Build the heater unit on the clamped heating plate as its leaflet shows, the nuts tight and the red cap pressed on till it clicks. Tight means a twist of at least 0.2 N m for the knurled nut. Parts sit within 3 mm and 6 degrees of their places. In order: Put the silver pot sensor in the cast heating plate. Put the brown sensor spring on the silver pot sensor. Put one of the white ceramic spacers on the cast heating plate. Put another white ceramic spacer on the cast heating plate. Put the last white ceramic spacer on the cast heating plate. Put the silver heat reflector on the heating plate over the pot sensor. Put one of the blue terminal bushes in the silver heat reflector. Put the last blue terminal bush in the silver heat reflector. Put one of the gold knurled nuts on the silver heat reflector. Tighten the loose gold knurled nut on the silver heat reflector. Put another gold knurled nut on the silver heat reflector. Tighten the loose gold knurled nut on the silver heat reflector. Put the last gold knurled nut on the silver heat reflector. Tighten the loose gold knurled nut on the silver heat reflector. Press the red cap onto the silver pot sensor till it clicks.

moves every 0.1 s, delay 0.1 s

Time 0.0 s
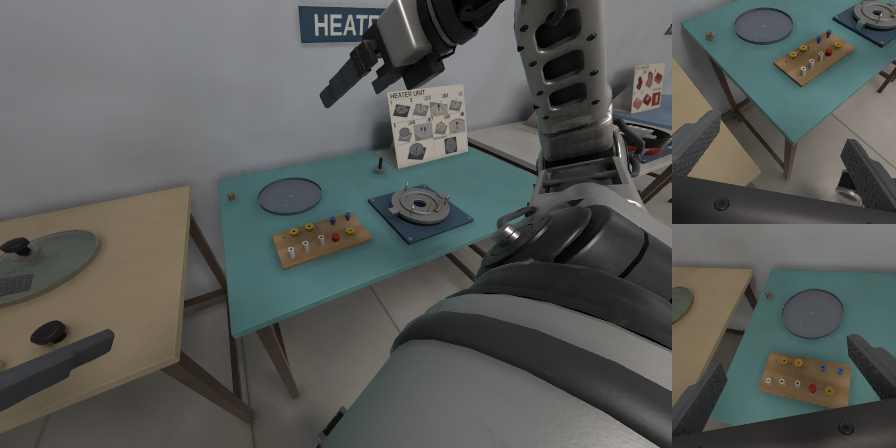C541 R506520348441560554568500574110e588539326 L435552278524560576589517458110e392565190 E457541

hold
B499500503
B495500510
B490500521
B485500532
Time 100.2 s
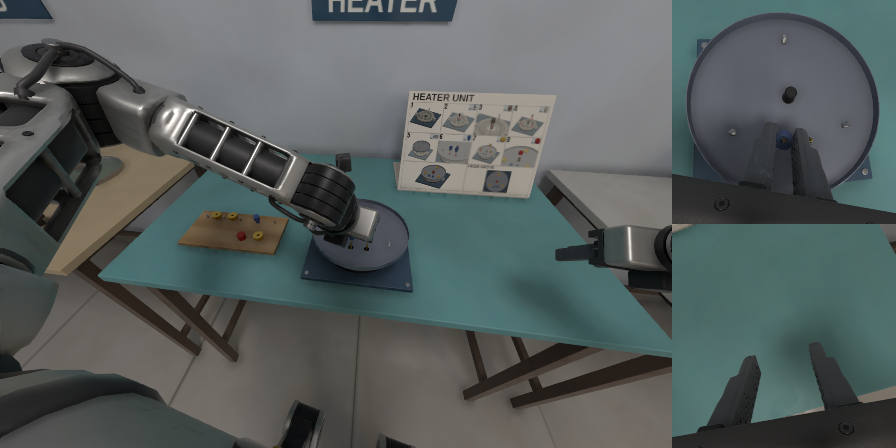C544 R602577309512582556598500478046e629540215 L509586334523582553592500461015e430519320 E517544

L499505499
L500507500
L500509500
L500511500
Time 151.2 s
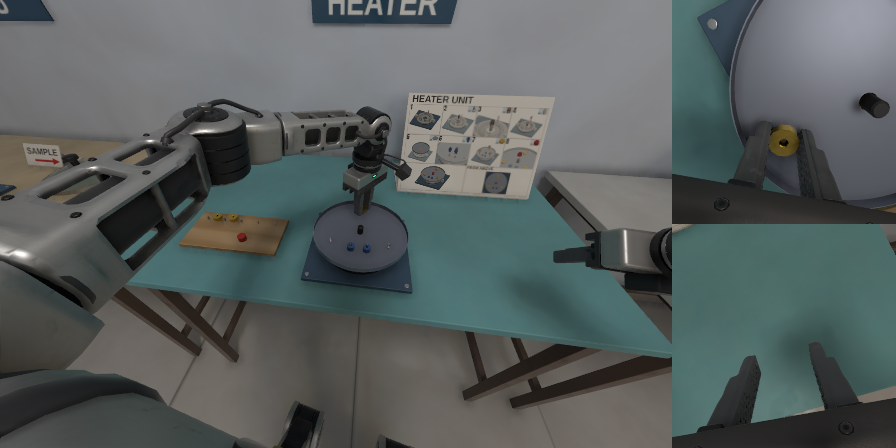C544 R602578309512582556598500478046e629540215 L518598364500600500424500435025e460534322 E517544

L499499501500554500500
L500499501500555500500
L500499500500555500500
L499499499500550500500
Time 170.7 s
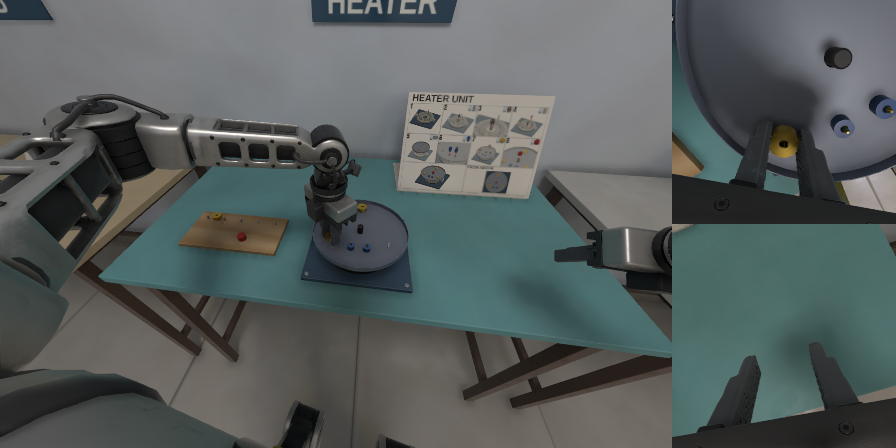C544 R602577309513582556598500478046e629540215 L497597338500600500555500417023e428532320 E517544

L499500500501552501500
L499500500500552501500
L499500501500553501500
L499500501501553500500e499496500
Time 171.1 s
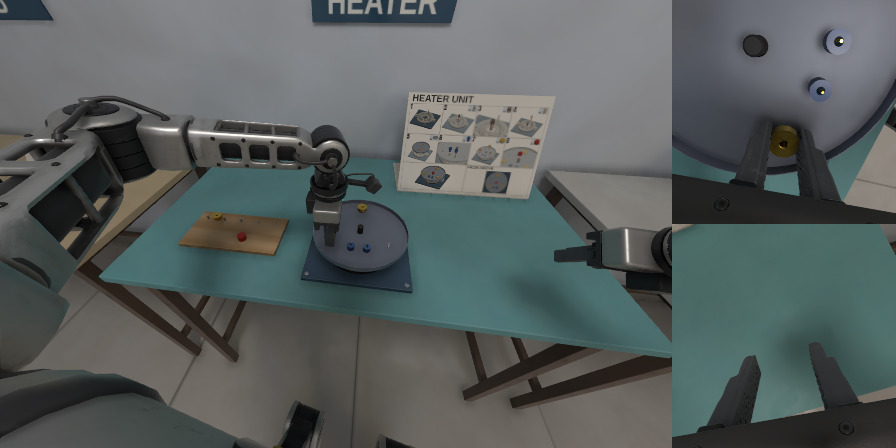C544 R602577309512582556598500478046e629540215 L497598338500600500480500402023e428532320 E517544

L499500501501552500500
L499500501501552501500
L499500501501553501500
L499500501501553501500
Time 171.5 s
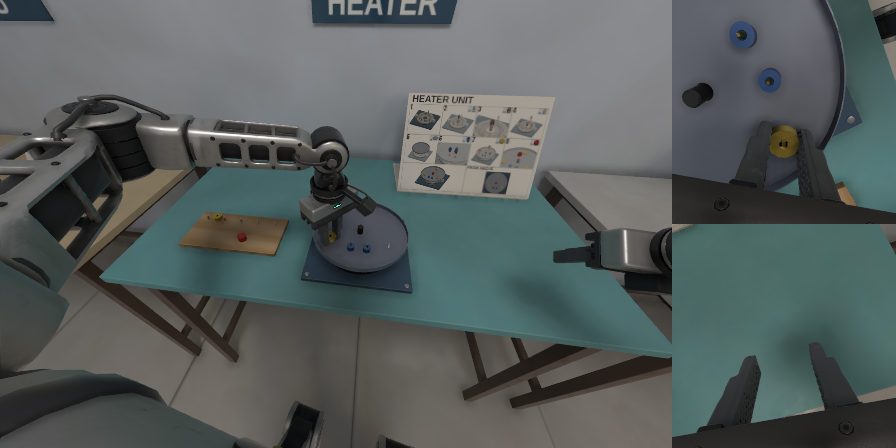C544 R602578309512582556598500478046e629540215 L497598338500600500417500445023e428532320 E517544

L499500501501552500500
L499499502500552500500
L499499502501553501500
L500499502501553500500e501497501
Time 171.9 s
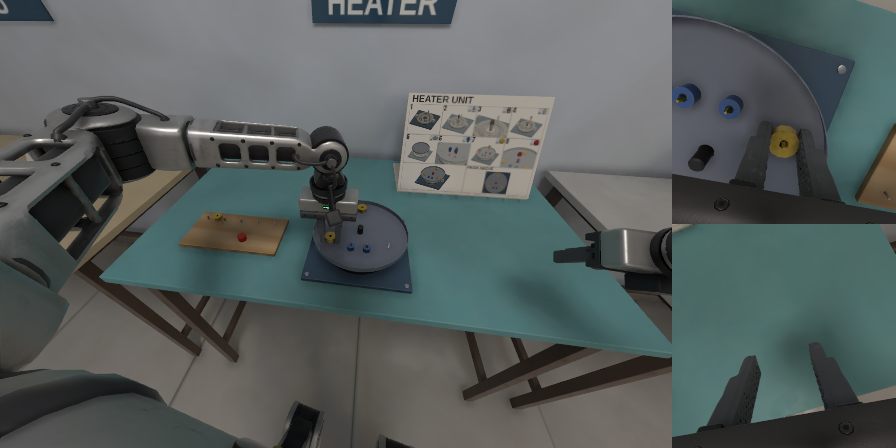C544 R602578309512582556598500478046e629540215 L497598338500600500402500520023e428532320 E517544

L500499501501552500500
L500499501501552501500
L500499501500549501500
L500499501501531500500
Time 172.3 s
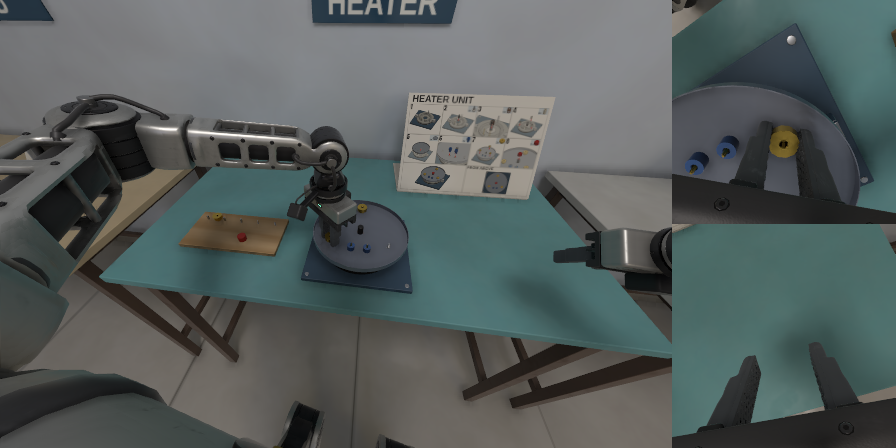C544 R602578309513582556598500478046e629540215 L497598338500600500444500583023e428532320 E517544

L500499501501511500500
hold
hold
L500499501501500500515
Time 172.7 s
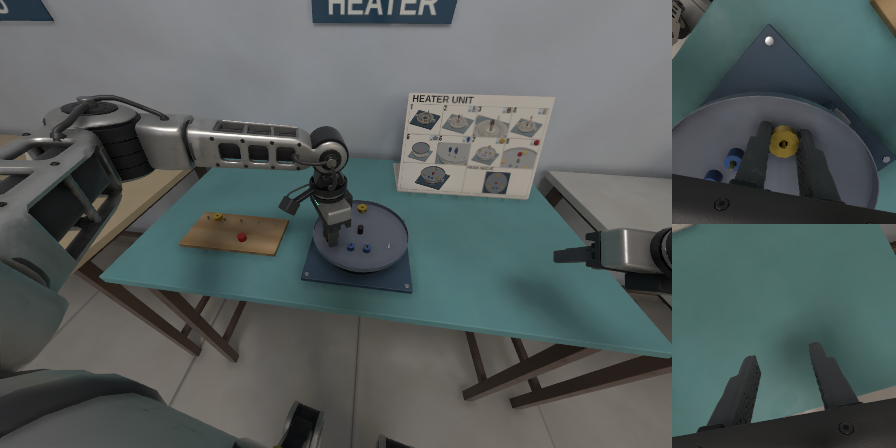C544 R602578309513582556598500478046e629540215 L497598338500600500460500592023e428532320 E517544

L500499501500500500511
hold
hold
L500501500501488500500
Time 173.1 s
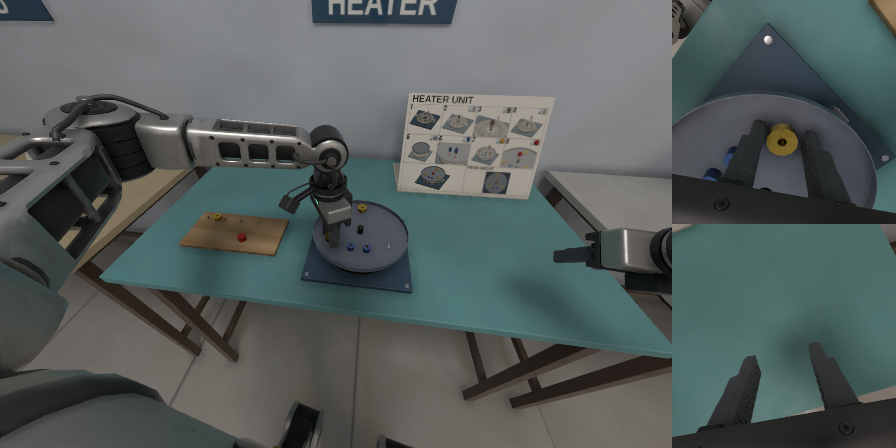C544 R602578309513582556598500478046e629540215 L497598338500600500461500592034e428532320 E517544

L500501500500467500500
L500500499500453500500e501498501
L500500500500448500500
L500500500500448500500
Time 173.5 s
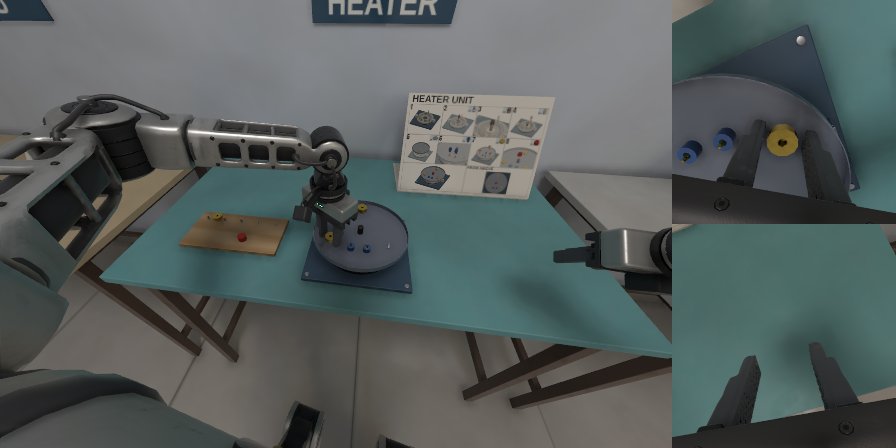C544 R602578309513582556598500478046e629541215 L497598338500600501421499561034e428532320 E517544

L500500500500448500500
L500500500500447499500
L500500500500447499500e499498500
L500500500500448499500
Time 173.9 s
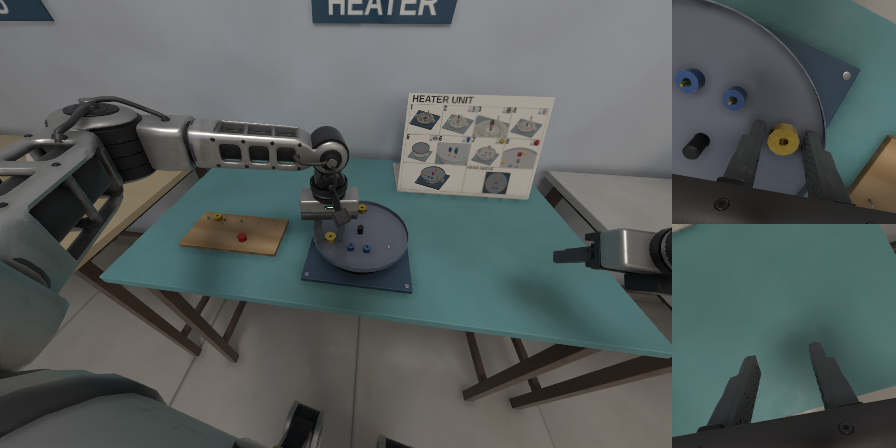C544 R602578309512582556598500478046e629541215 L497598338500600501401500486034e428533320 E517544

L501499500500448500500
L500500499500447500500
L500500500500447500500
L500500500500448499500
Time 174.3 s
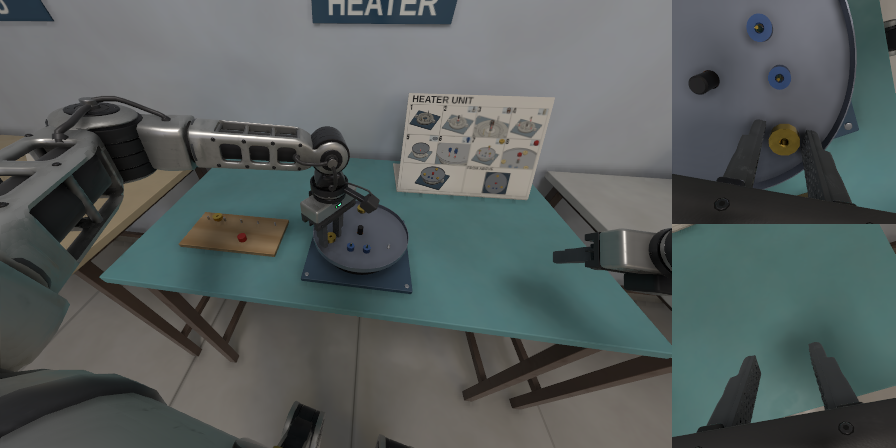C544 R602578309512582556598500478046e629541215 L497598338500600501440500420034e428532320 E517544

L500500500500448499500e500497501
L500500500500448500500
L500500500500448500500
L500500500500447499500
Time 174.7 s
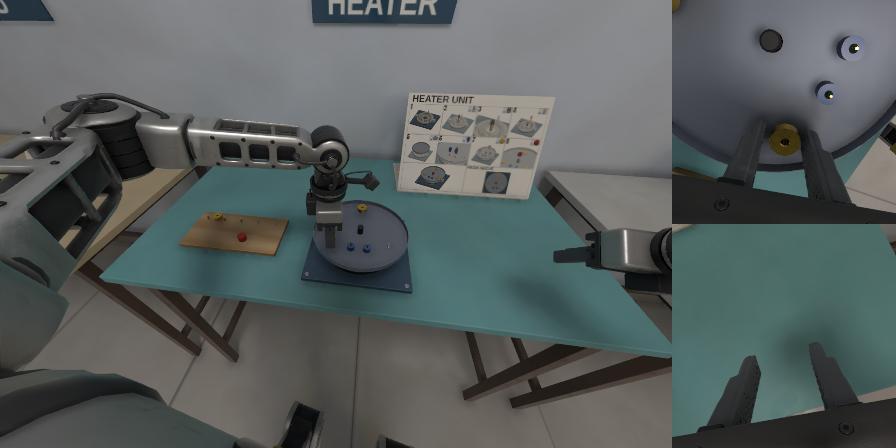C544 R602578309513582556598500478046e629540215 L497598338500600501513501401034e428532320 E517544

L500500500500447499500
L500500500500448500500
L500500500500448500500
L500500500500447500500
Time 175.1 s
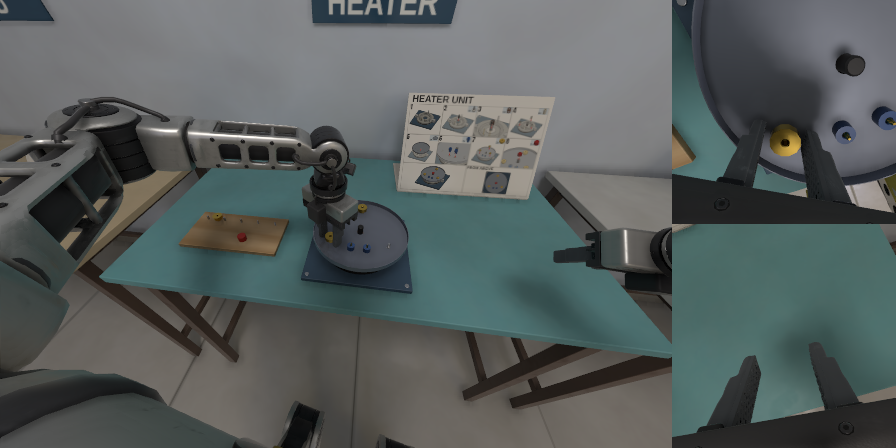C544 R602578309513582556598500478046e629540215 L497598338500600501573500432034e428533320 E517544

L500500500500447500500e499497500
L500500500500448500500
L500500500500448500500
L500500500500448499500
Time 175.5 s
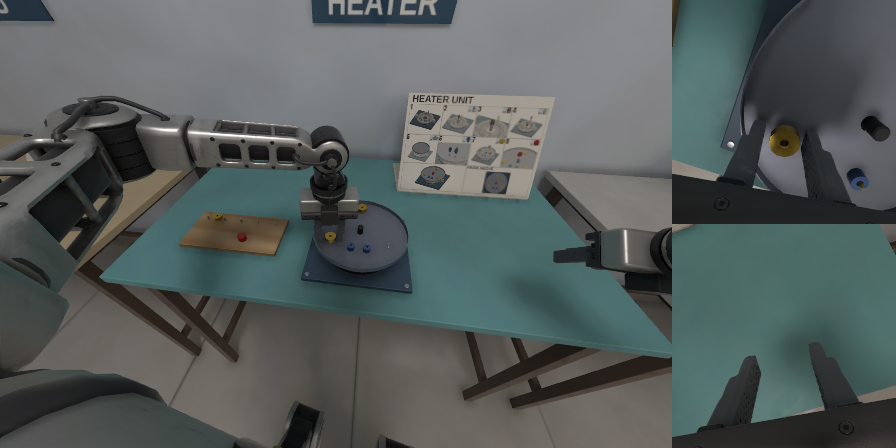C544 R602578309513582556598500478046e629540215 L497598338500600501600500504034e428532320 E517544

L500500500500448499500
L500500500500447500500
L500500500500447500500
L500500500500459500500
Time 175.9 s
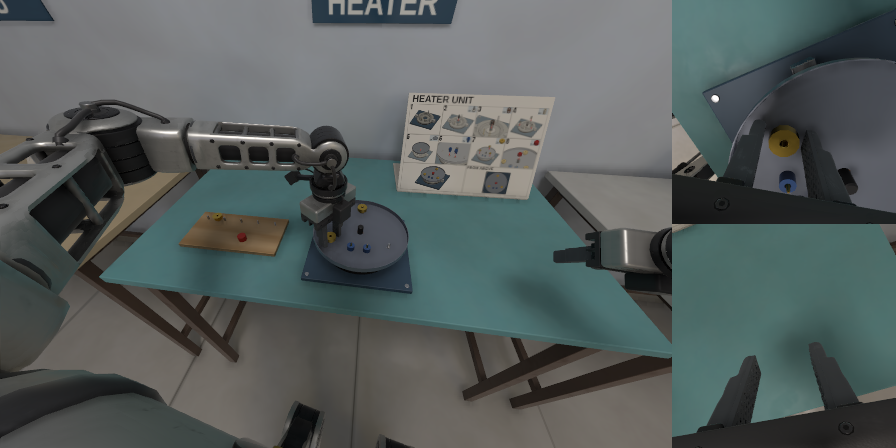C544 R602578309512582556598500478046e629540215 L497598338500600501568499573034e427533320 E517544

L500500500500480500500
hold
hold
L500500500500501500480
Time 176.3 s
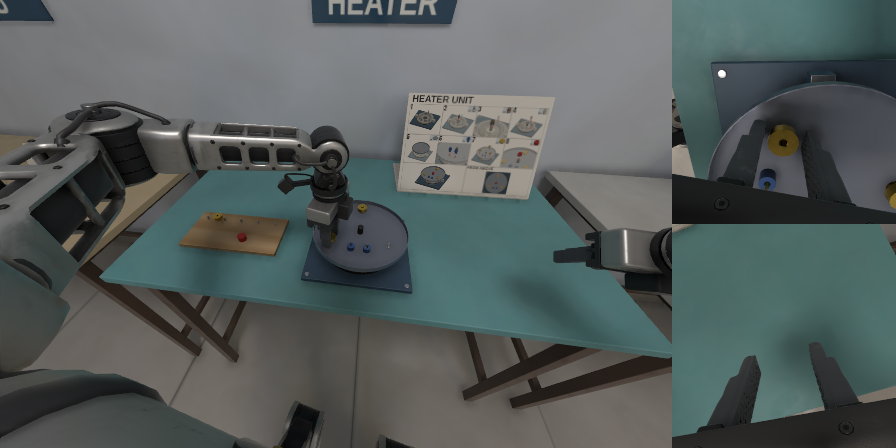C544 R602578309512582556598500478046e629540215 L497598338500600501536499593034e428534320 E517544

hold
hold
hold
L500500500500512500500
L500500500500532500500e499495500
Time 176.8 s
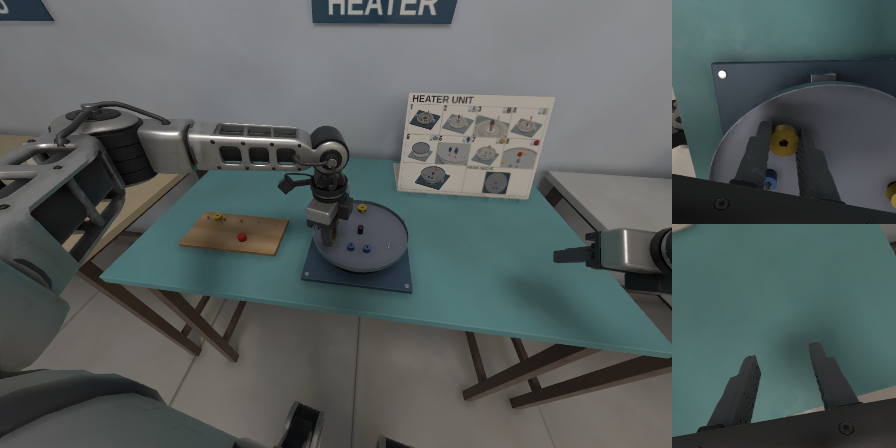C544 R602578309512582556598500478046e629540215 L497598338500600501537499593023e428534320 E517544

L500500500500547500500
L500500500500552500500
L500500500500552501500
L500500500500552501500
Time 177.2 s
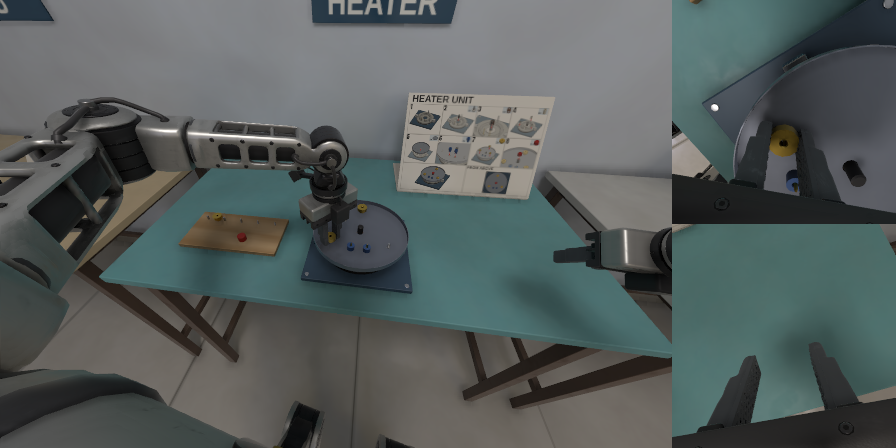C544 R602578309512582556598500478046e629540215 L497598338500600501578499563023e427533320 E517544

L500500500500553501500
L500500500500553501500
L499500500500552501500
L499500500500552501500e501495501
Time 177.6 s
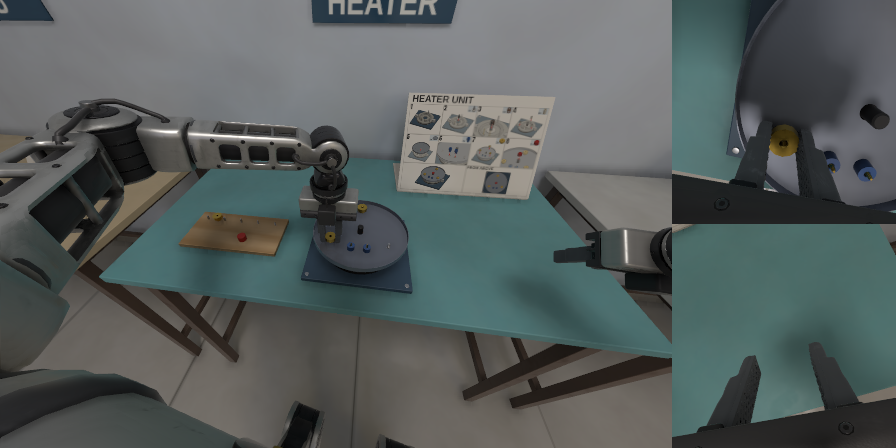C544 R602578309513582556598500478046e629540215 L497598338500600500598500480023e428533320 E517544

L499500500500553501500
L499500500501553501500
L499500500501552501500
L499500500501552501500
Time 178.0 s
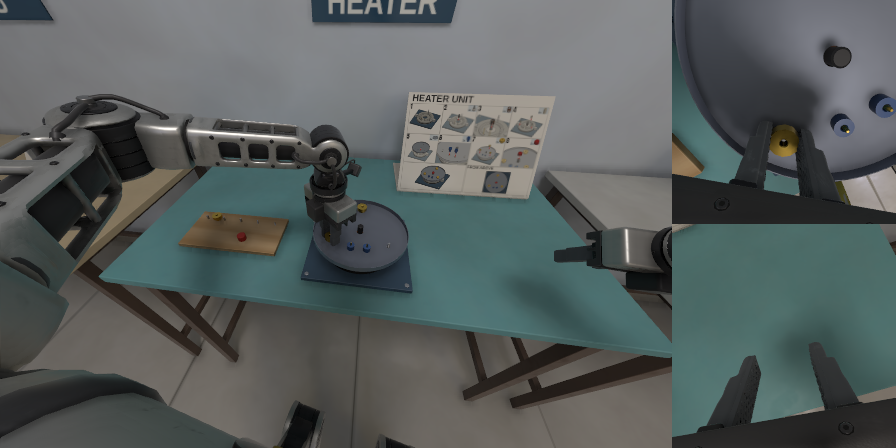C544 R602578309512582556598500478046e629540215 L497598338501600500555500416023e428532320 E517544

L499500501501553501500
L499500501501553501500
L499500501501552501500
L499500501501552501500e499496500
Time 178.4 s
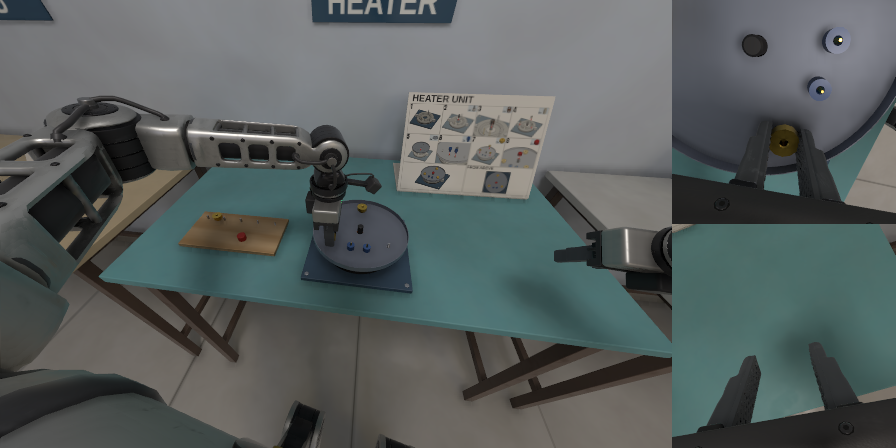C544 R602578309512582556598500478046e629540215 L497598338501600500480500402023e428532320 E517544

L499500501501553501500
L499500501501553501500
L499500501501552500500
L499500501500552500500
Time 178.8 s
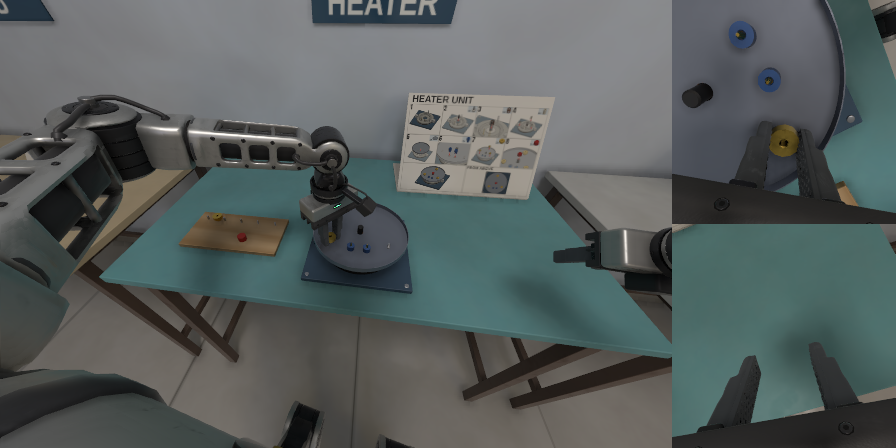C544 R602578309512582556598500478046e629540215 L497598338500600500416500445023e428532320 E517544

L499500501501553500500
L499500501501553500500
L499500501500552501500e501497501
L500499501501552501500
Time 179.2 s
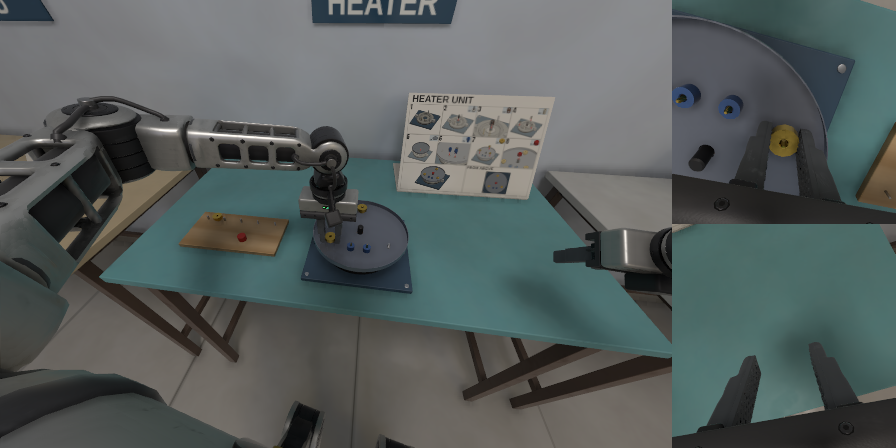C544 R602578309512582556598500478046e629540215 L497598338501600500402500521023e427532320 E517544

L500499501501552501500
L500499501501553501500
L500499501501541501500
L500499501501520500500
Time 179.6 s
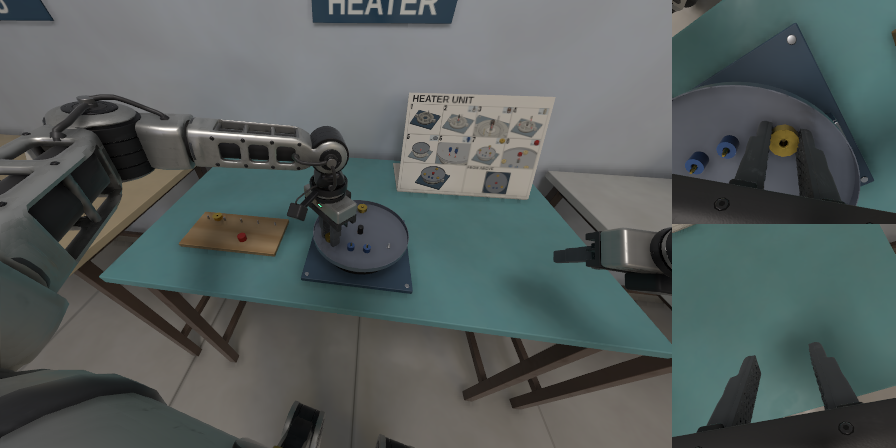C544 R602578309513582556598500478046e629540215 L497598338500600500437500578023e428532320 E517544

hold
hold
L500499501500500500515
L500499501500500500511
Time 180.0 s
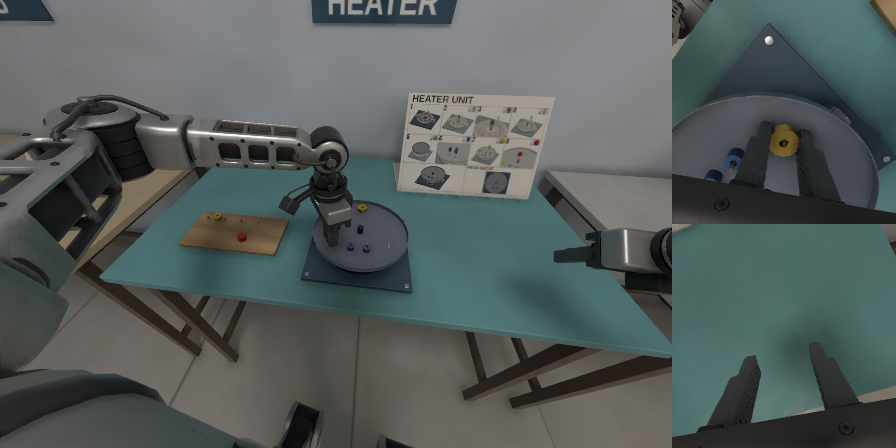C544 R602578309513582556598500478046e629540215 L497598338500600500461500592023e428532320 E517544

hold
hold
L500501499500496500500
L500501500500478500500
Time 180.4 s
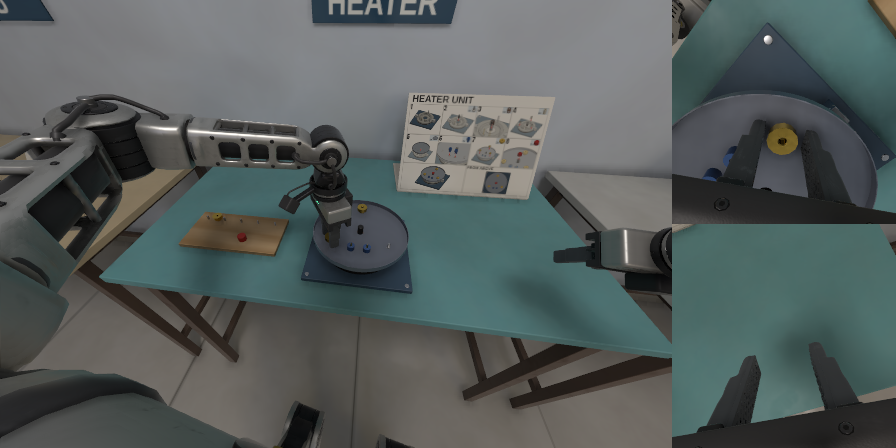C544 R602578309513582556598500478046e629540215 L497598338500600500461500592034e428532320 E517544

L500500500500459500500e501498501
L500500500500449500500
L500500499500448500500
L500500499500448500500
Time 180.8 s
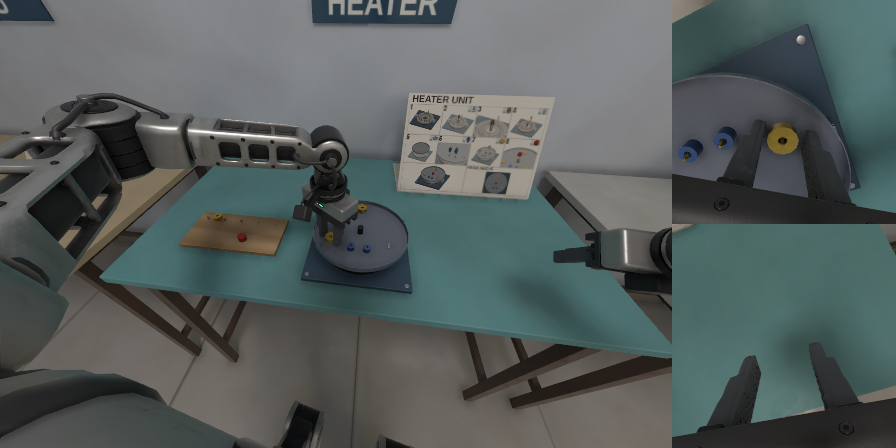C544 R602578309512582556598500478046e629540215 L497598338500600501421500561034e428532320 E517544

L500500500500447500500
L500500500500447499500e500498501
L500500500500448499500
L500500500500448500500
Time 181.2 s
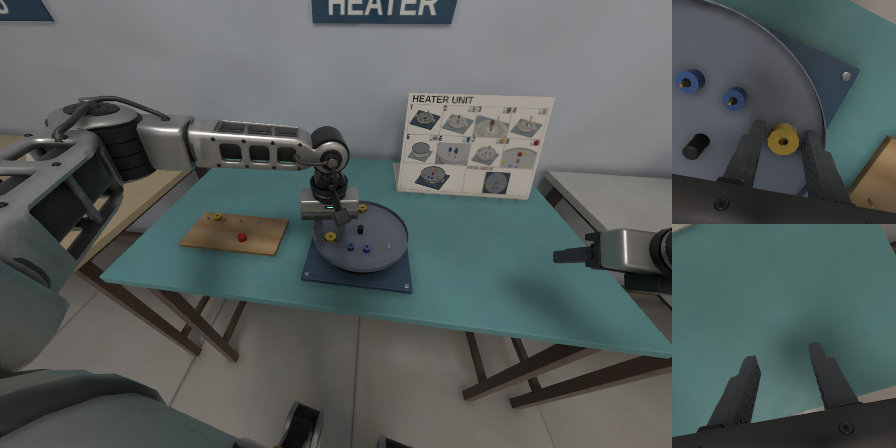C544 R602578309512582556598500478046e629540215 L497598338500600501400500496034e428532320 E517544

L500500500500447500500
L500500500500447500500
L500500500500448499500
L500500500500448499500
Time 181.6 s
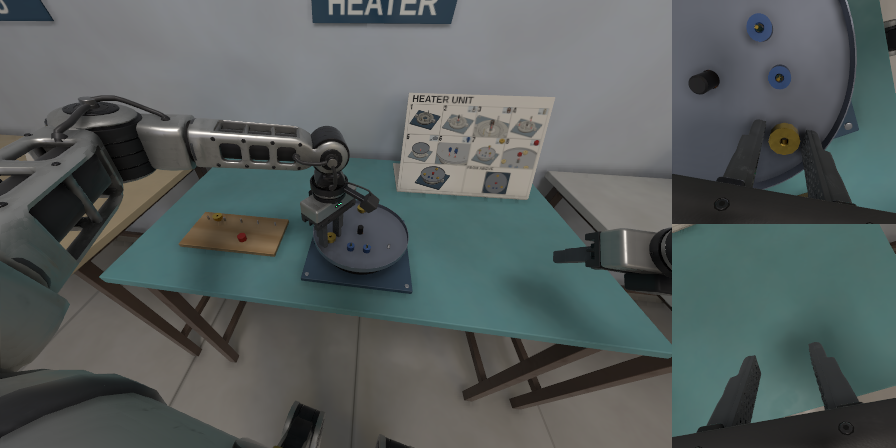C544 R602578309512582556598500478046e629540215 L497598338500600501439500420034e428532320 E517544

L500500500500448500500e499498500
L500500500500448500500
L501500500500447500500
L500500500500447500500
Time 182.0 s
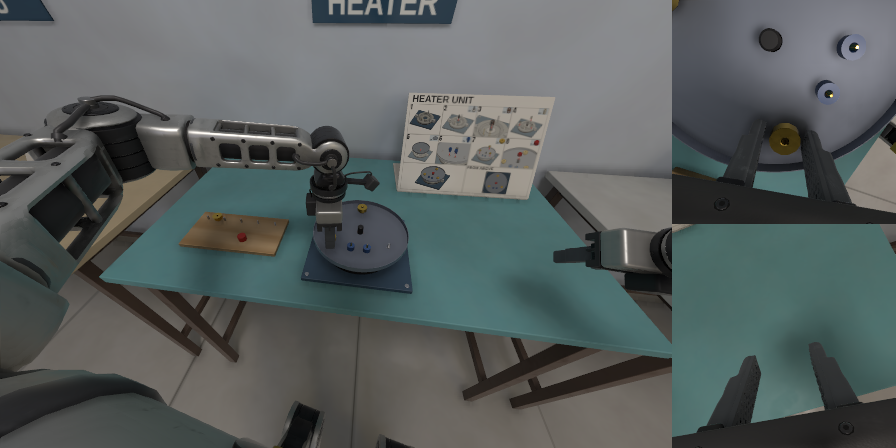C544 R602578309513582556598500478046e629540215 L497598338500600500503500400034e428532320 E517544

L500500500500448499500
L500500500500448499500e499498500
L500500500500447500500
L500499500500447500500
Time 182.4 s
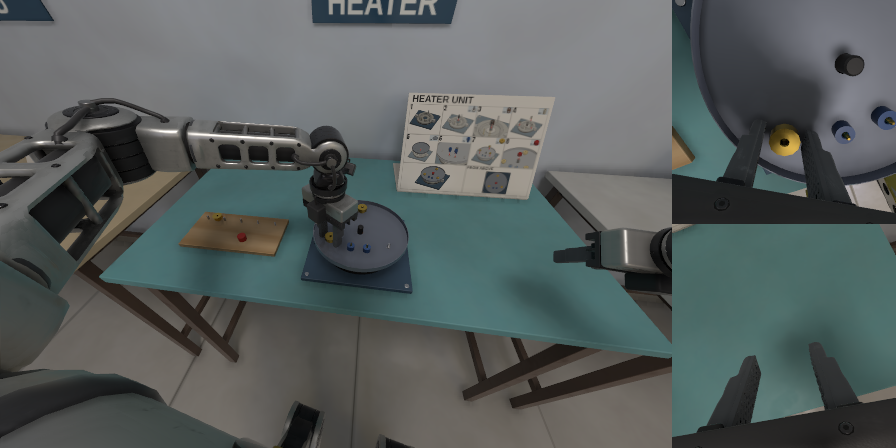C544 R602578309512582556598500478046e629541215 L497598338501600500573500432034e427533320 E517544

L500500500500448500500
L500500500500448500500
L500500500500448500500
L500500500500448500500
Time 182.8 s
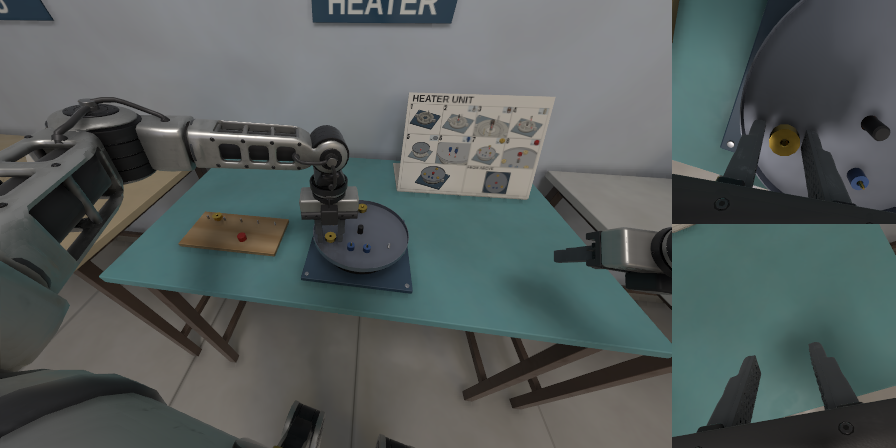C544 R602578309513582556598500478046e629540215 L497598338500600501599500513034e428533320 E517544

L500500500500447500500e500499500
L500500500500447500500
L500500500500451500500
L500501500500470500500
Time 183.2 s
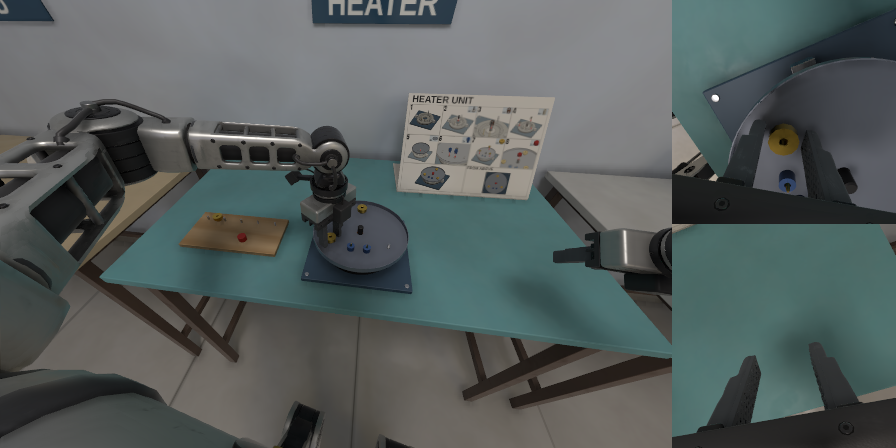C544 R602578309512582556598500478046e629540215 L497598338500600501568500573034e428533320 E517544

L500500500500489500500
L500500500
L500500500500500500479
hold
